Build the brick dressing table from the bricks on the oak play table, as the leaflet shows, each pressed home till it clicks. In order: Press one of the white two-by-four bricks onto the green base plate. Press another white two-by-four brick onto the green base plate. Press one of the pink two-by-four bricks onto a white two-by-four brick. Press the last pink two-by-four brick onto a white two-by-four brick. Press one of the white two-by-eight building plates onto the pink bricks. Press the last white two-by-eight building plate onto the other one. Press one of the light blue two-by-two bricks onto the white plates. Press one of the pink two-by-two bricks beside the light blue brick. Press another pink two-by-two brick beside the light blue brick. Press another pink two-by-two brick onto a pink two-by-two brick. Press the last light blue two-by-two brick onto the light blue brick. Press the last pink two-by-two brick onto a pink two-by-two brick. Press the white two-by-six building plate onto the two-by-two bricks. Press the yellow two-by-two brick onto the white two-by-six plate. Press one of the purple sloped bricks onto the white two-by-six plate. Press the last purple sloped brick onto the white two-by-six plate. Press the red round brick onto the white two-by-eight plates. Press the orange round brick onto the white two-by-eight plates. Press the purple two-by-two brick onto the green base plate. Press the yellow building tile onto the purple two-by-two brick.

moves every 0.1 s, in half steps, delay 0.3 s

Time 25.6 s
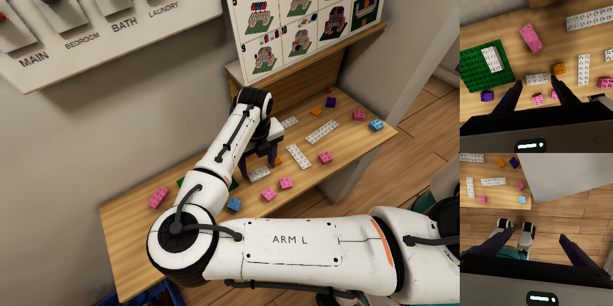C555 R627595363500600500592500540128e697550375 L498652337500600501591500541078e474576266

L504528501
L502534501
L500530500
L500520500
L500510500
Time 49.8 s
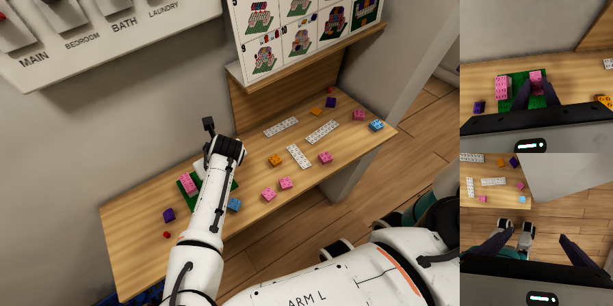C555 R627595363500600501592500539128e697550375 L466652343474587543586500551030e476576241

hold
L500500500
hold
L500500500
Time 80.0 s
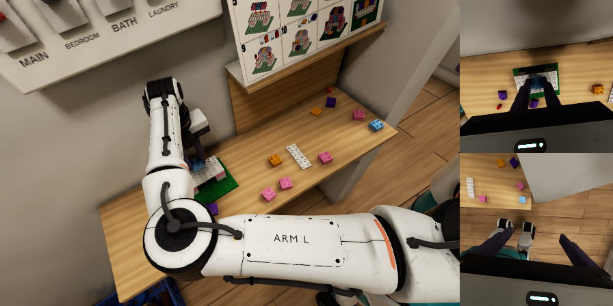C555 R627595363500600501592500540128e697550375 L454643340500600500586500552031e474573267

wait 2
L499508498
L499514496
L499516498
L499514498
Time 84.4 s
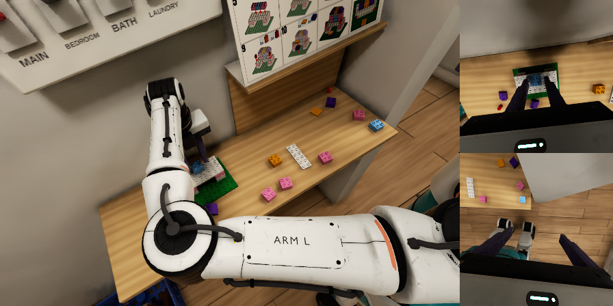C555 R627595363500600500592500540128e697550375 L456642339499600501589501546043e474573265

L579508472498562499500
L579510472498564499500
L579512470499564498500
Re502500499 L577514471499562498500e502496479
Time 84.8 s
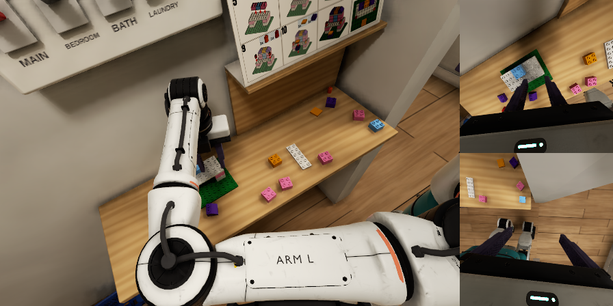C555 R627595363500600500592500540128e697550375 L471640333499600501600501504046e474573257

L577518471498562499500
L577520471498562499500
L577526471499562498500
L571530472499558498500
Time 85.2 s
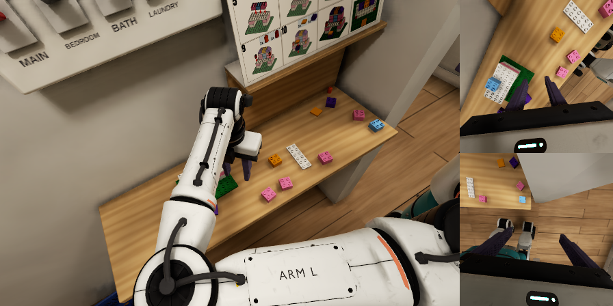C555 R627595363500600500592500540128e697550375 L488643326499600501590501456046e474573253

L554534478499542498500
L533532486499526498500
L515520493499512498500
hold
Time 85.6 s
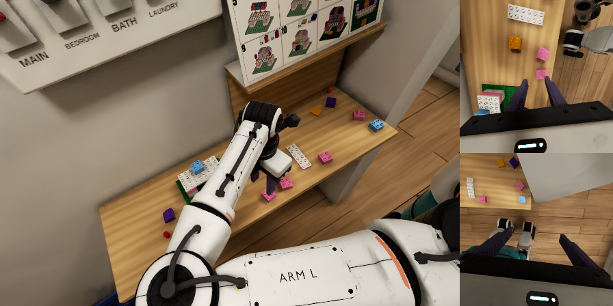C555 R627595363500600500592500540128e697550375 L503650320500600500564501423046e474575252

hold
hold
hold
L498516501
L496530499
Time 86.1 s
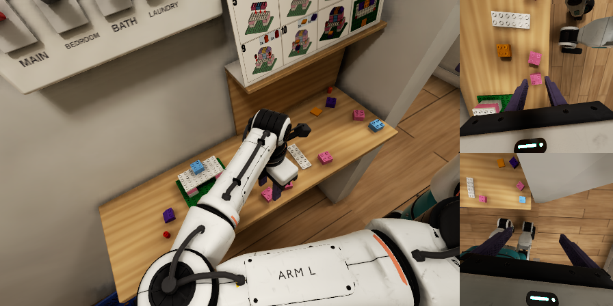C555 R627595363500600500592500540128e697550375 L505652320501600500560500420046e474575252

L496534499
L498528499
L501520498
L501512498
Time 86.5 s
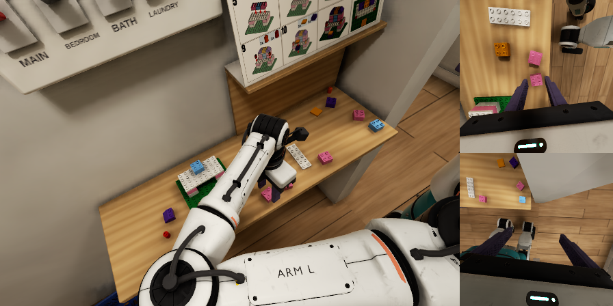C555 R627595363500600500592500540128e697550375 L504657320501600500560500420046e474576252

hold
hold
L500500500500500500460
L500500500500500500460
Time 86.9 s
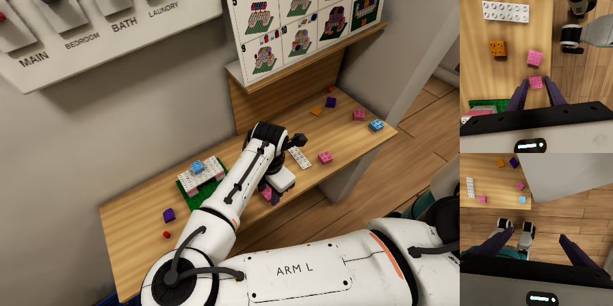C555 R627595363500600500592500540128e697550375 L505660319501600500560500420046e474577252

L500500500500500500460
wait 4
L500500500500500500462
hold
hold
hold
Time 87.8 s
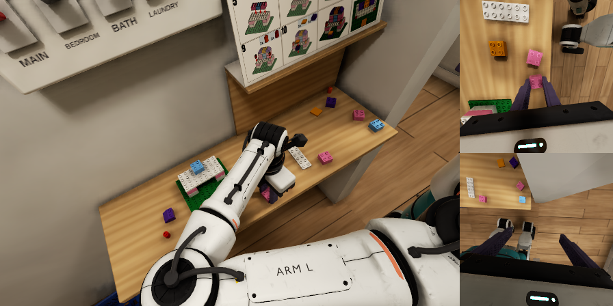C555 R627595363500600500592500540128e697550375 L505660319501600500560500420031e474577252

hold
L500484500
L495468504
L475462520501504498500
L448464536500506494500
L423466550500506494500
L409468559501508498500e495488533
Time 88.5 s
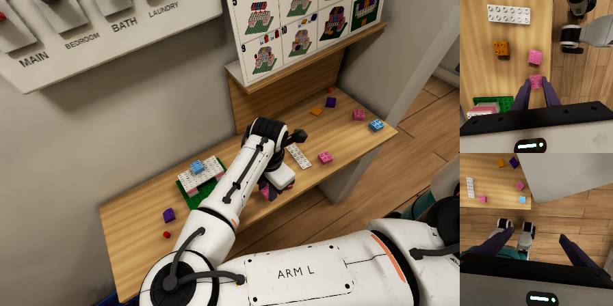C555 R627595363500600501592500540128e697550375 L502655321501600501559500419031e474576252

L405466558501508502500e496486541
Re500502500 L403462552501506504500e498486542
L399460551502504506500
L401464546500504506500
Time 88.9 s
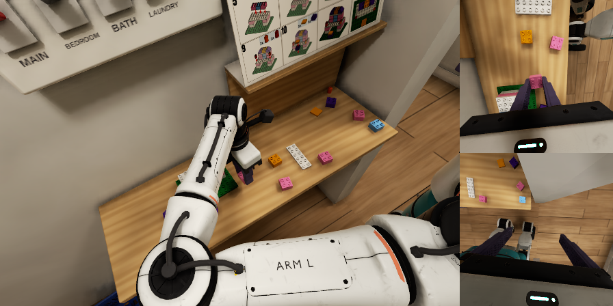C555 R627595363500600501592500540128e698550375 L483647333505600500554497416031e474574258

L422480534498504507500
L448498522500502506500
L474504512
hold
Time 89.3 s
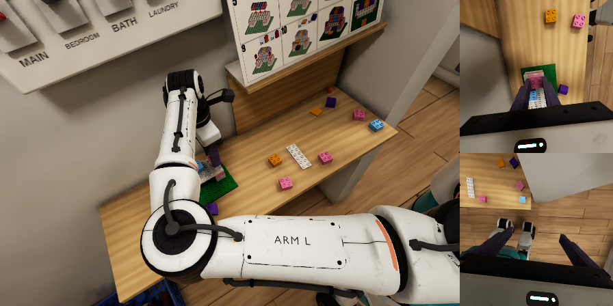C555 R627595363500600501592500540128e697550375 L463640342503600500552498414031e474572269

L500500500
hold
hold
hold
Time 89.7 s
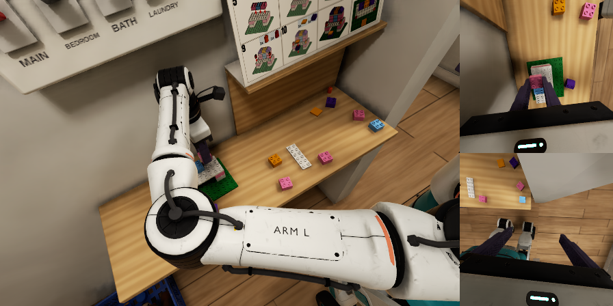C555 R627595363500600501592500540128e697550375 L460640344501600500551500414031e474572270

hold
L499512498
L499522496
L499524496
L499520498
L499514496
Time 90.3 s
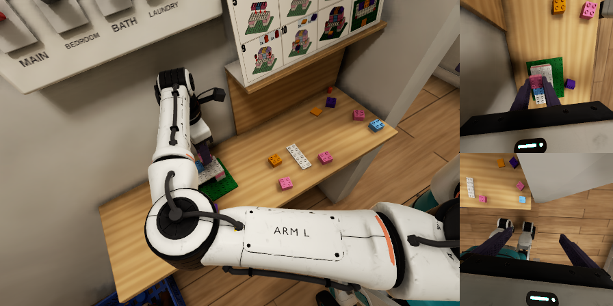C555 R627595363500600500592500540128e697550375 L460643343501600500552500414031e474573270

L497508497
L498506499
L498506499
hold
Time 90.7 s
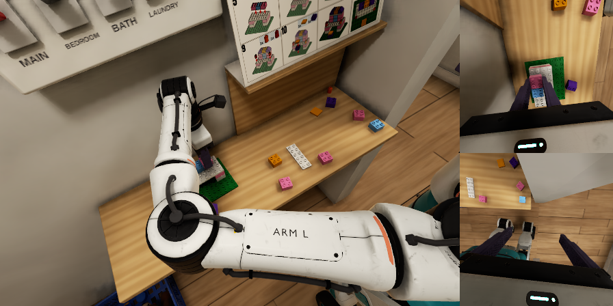C555 R627595363500600500592500540128e697550375 L460646343501600500551500414031e474574269

hold
L500502500
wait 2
L501502502
L501504504
hold
L502502501
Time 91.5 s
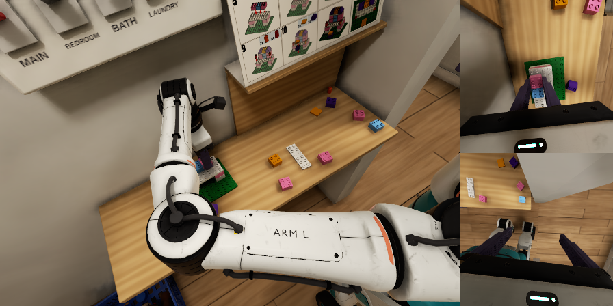C555 R627595363500600500592500540128e697550375 L459647343501600500552500414031e474574269

hold
hold
hold
hold
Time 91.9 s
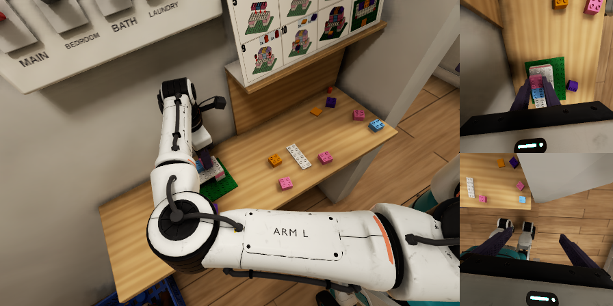C555 R627595363500600500592500540128e697550375 L460647343500600500552500414031e474574270

hold
L502510499
L501518498
L499526498499500498500
L499532498
hold
L499530498
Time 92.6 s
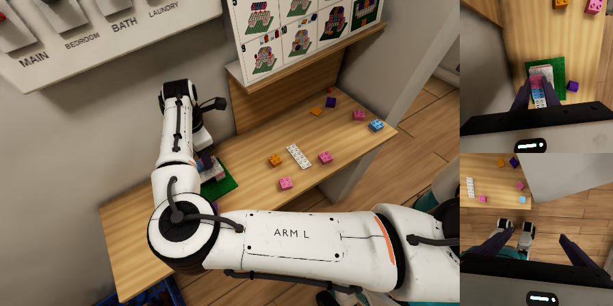C555 R627595363500600501592500540128e697550375 L460648343501600501552500414031e474574270

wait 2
L499518498
L500506500499500498514
L500502500499500498508
hold
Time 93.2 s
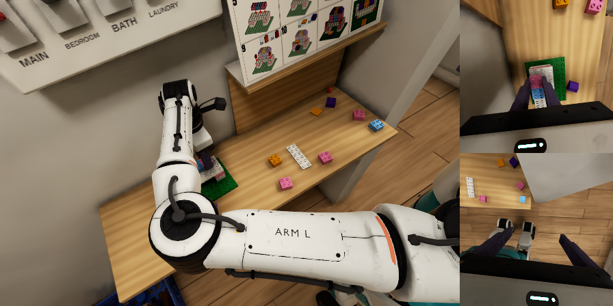C555 R628595363500600501592500540128e698550375 L460648343501600500552500414031e474575270

hold
hold
hold
hold
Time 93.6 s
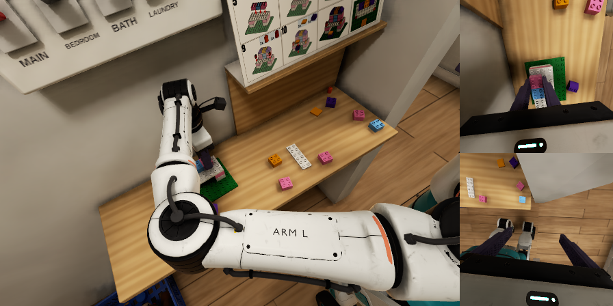C555 R627595363500600500592500540128e697550375 L460648343501600500552500414036e474575270

L500500500
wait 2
L500490500
L499480498
L501478498
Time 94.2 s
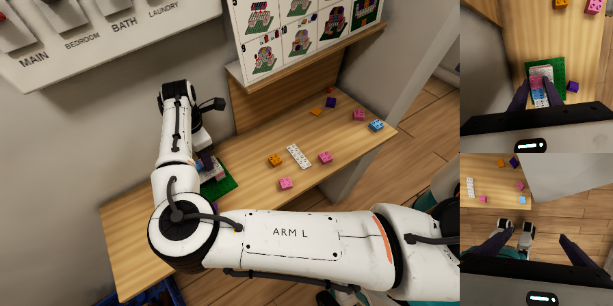C555 R627595363500600500592500540128e697550375 L460648343501600500552499414039e474575270

L507480494500502500507
L530478483501504498500
L559476468503508495500e499490454
L583490458505510494500e501494439
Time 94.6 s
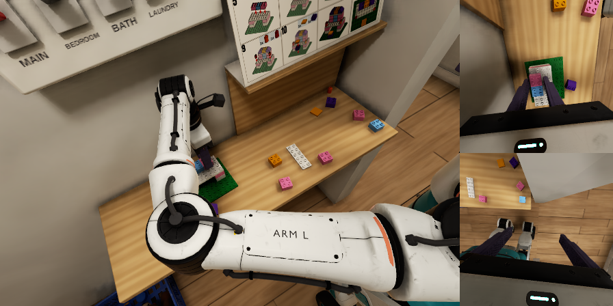C555 R627595363500600500592500540128e697550375 L460644342501600500551500414039e474574269

L597506454504512493500e501504441
L605516452502514493500e504508451
L610518456503516495500e505504461
L612520464501516498500
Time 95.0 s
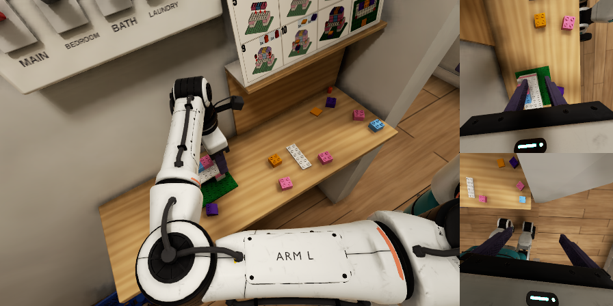C555 R627595363500600500592500539128e697550375 L477641334505600503545501411046e474573257

L613520474498518501500
L615522486497518503500
L606524497496518507500
L573530505494514508500
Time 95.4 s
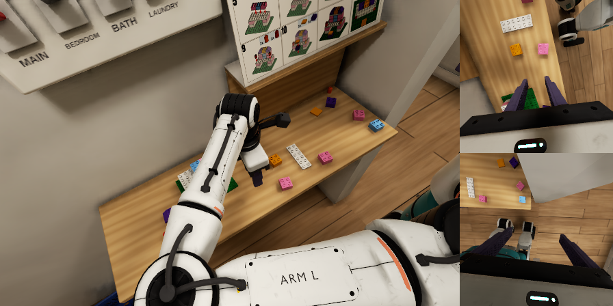C555 R627595363500600500592500540128e697550375 L501645326505600504533502406046e474574253

L538532507495508504500
L514522506498504501500
hold
hold
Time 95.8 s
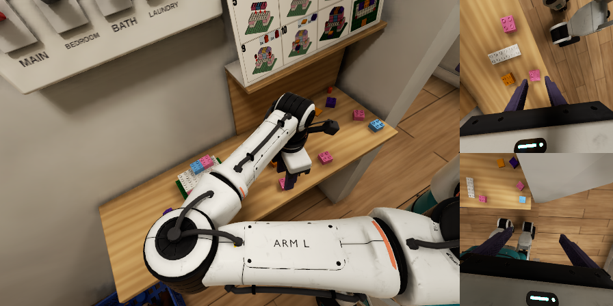C555 R627595363500600500592500540128e697550375 L518651327500600500523500403046e474576267

hold
hold
L499516502
L497532503500502500500e499500504
L497534503e499502504
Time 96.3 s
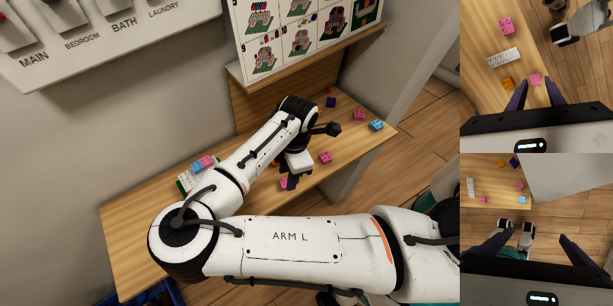C555 R627595363500600501592500540128e697550375 L518652327500600500523500403046e474576267

L497526503
L498518501
L498510501
hold
